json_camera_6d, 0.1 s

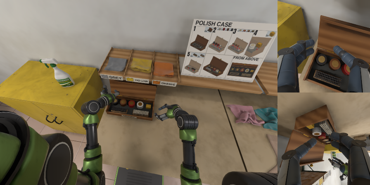R 137 133 747, -59 18 79, -48 71 -52, 33, tips 0 -26 146, 12 25 147, -12 25 147. L -198 -7 782, -8 -36 93, 99 -8 6, 45, tips 0 32 145, 12 -30 147, -12 -30 147. Base. Camera 1631, 0 -60 -80
{"right": {"position": [0.137, 0.133, 0.747], "rotation": [0.654, 0.680, 0.332, -0.477, 0.711, -0.516], "gripper": 0.033, "thumb": [0.000, -0.026, 0.146], "index": [0.012, 0.025, 0.147], "middle": [-0.012, 0.025, 0.147]}, "left": {"position": [-0.198, -0.007, 0.782], "rotation": [-0.056, -0.929, -0.366, 0.995, -0.083, 0.058], "gripper": 0.045, "thumb": [0.000, 0.032, 0.145], "index": [0.012, -0.030, 0.147], "middle": [-0.012, -0.030, 0.147]}, "base": [0.000, 0.000, 0.000]}

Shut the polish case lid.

{"right": {"position": [0.190, 0.141, 0.737], "rotation": [0.594, 0.735, 0.326, -0.559, 0.669, -0.490], "gripper": 0.034, "thumb": [0.000, -0.026, 0.146], "index": [0.012, 0.025, 0.147], "middle": [-0.012, 0.025, 0.147]}, "left": {"position": [-0.160, -0.015, 0.773], "rotation": [-0.023, -0.880, -0.474, 0.999, -0.041, 0.026], "gripper": 0.045, "thumb": [0.000, 0.031, 0.145], "index": [0.012, -0.030, 0.147], "middle": [-0.012, -0.031, 0.147]}, "base": [0.000, 0.000, 0.000]}
